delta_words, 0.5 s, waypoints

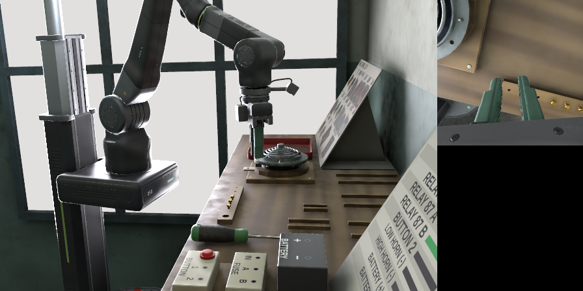R 80 281 1109, 1 100 0, 20 0 -98, 19. Base. Camera 378, -1 23 97, 100 4 0

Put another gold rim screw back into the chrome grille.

R left 57 down 42 near 88 cw 21 B500500500
